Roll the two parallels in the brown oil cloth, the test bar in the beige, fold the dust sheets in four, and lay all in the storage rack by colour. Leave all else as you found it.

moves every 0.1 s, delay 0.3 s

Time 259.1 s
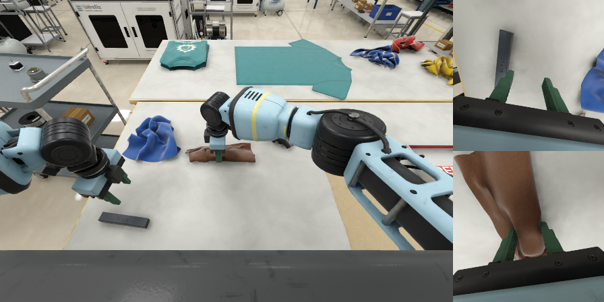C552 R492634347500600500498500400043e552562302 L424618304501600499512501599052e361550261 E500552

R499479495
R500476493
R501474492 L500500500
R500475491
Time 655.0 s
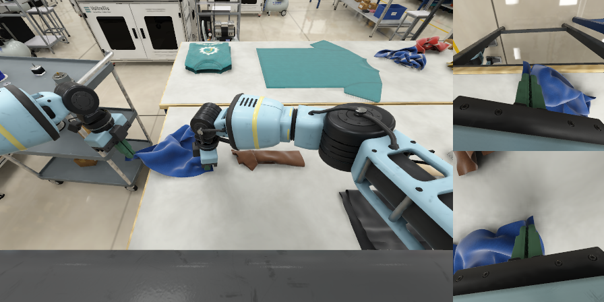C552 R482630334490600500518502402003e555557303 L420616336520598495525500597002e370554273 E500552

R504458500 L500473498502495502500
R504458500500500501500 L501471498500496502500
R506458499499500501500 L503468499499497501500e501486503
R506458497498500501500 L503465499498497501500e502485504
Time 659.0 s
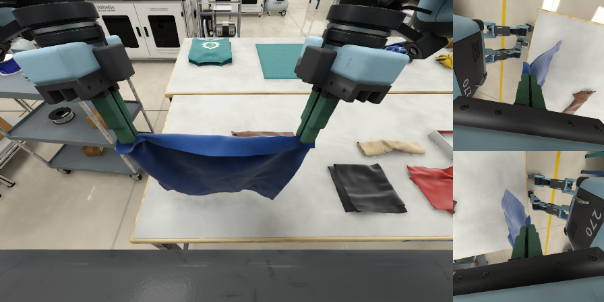C552 R529554296487596476521479404003e607518287 L460553296514596476501525597002e383524286 E500552

hold
hold
hold
L500500500
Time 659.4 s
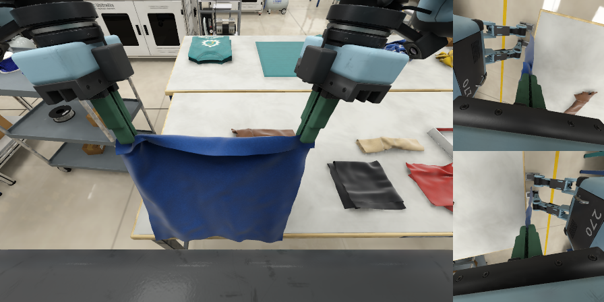C552 R529554296487596475521478405003e607518284 L460553295514596475501525597002e384524284 E500552

hold
hold
hold
hold
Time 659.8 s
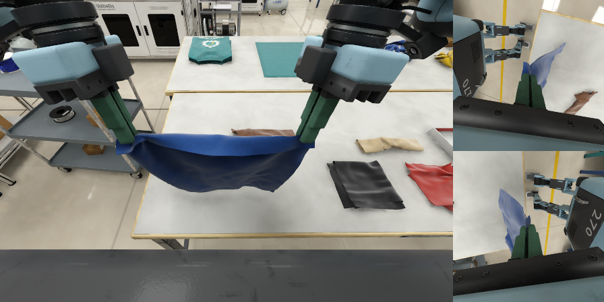C552 R529554296487596476521479405003e607518285 L460553296514596475502525597002e384524285 E500552

hold
hold
hold
hold
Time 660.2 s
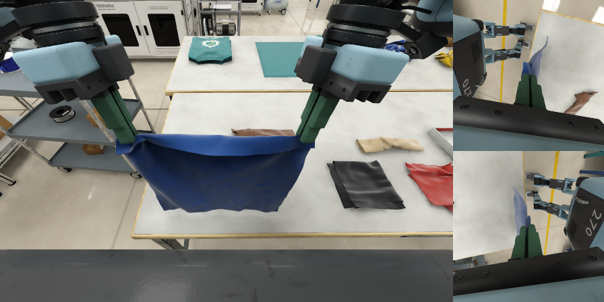C552 R529554296487596476521479405003e607518285 L460553296514596475502525597002e384524285 E500552

hold
hold
hold
hold
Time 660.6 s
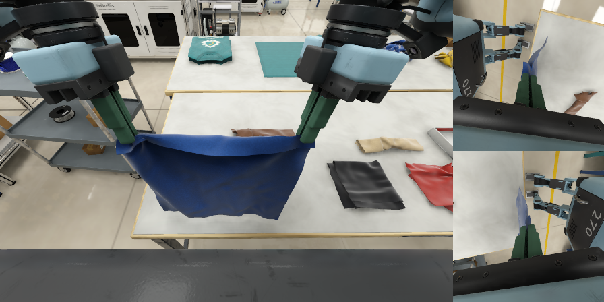C552 R529554296487596476521479405003e607518285 L460553296514596475502525597002e384524285 E500552

hold
hold
hold
hold
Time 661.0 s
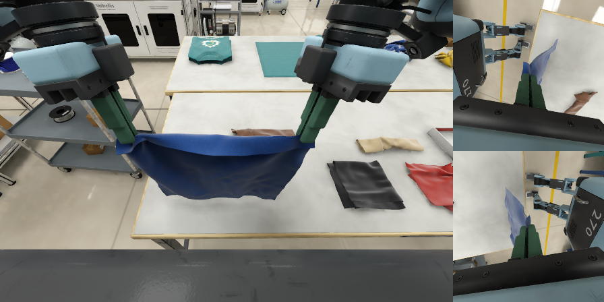C552 R529554296487596476521479405003e607518285 L460553296514596475502525597002e384524285 E500552

hold
hold
hold
hold
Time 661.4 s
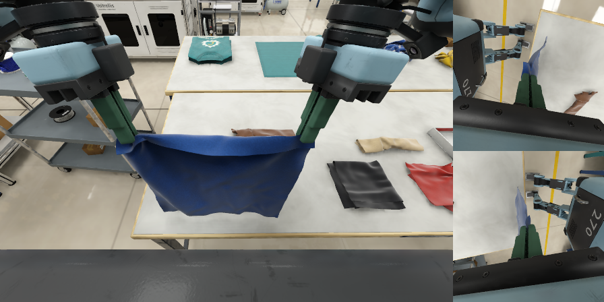C552 R529554296487596476521479405003e607518285 L460553296514596475502525597002e384524285 E500552

hold
hold
hold
hold
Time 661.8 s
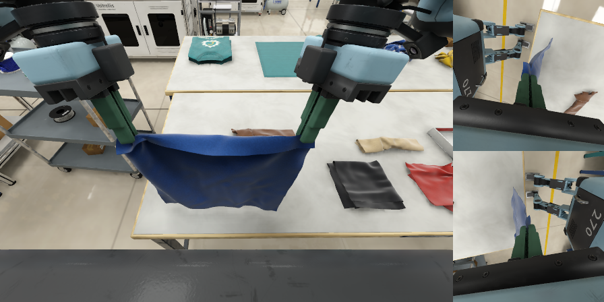C552 R529554296487596476521479405003e607518285 L460553296514596475502525597002e384524285 E500552

hold
hold
hold
hold
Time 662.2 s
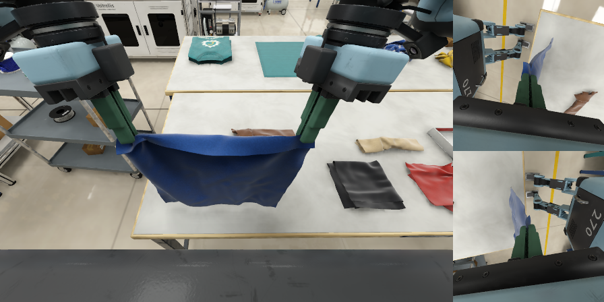C552 R529554296487596476521479405003e607518285 L460553296514596475502525597002e384524285 E500552

hold
hold
hold
hold
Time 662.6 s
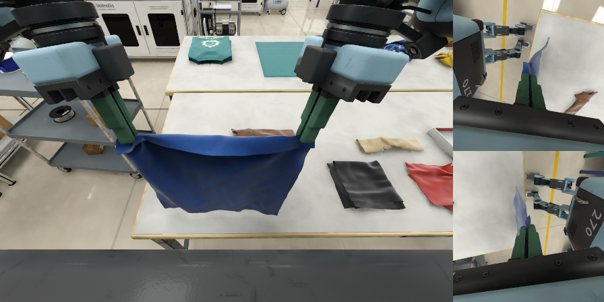C552 R529554296487596476521479405003e607518285 L460553296514596475502525597002e384524285 E500552

hold
hold
hold
hold
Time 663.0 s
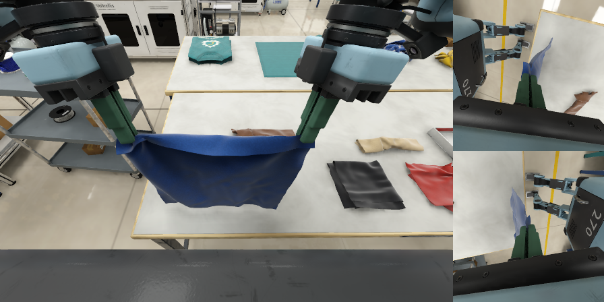C552 R529554296487596476521479405003e607518285 L460553296514596475502525597002e384524285 E500552

hold
hold
hold
hold
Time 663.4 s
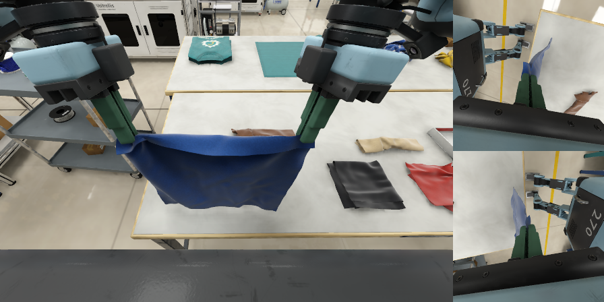C552 R529554296487596476521479405003e607518285 L460553296514596475502525597002e384524285 E500552

hold
hold
hold
hold
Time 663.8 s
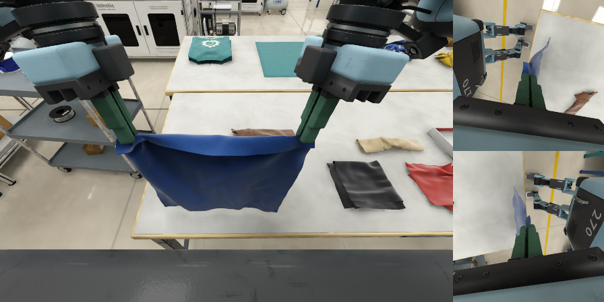C552 R529554296487596476521479405003e607518285 L460553296514596475502525597002e384524285 E500552

hold
hold
hold
hold
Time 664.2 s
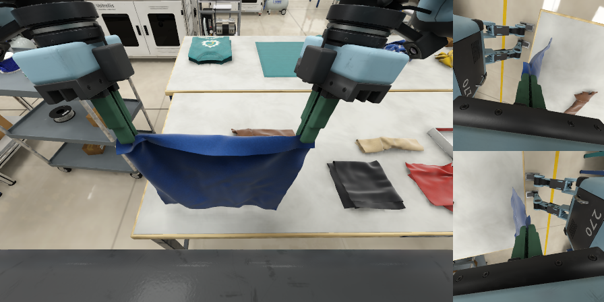C552 R529554296487596476521479405003e607518285 L460553296514596475502525597002e384524285 E500552

hold
hold
hold
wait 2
R501505504 L500505504
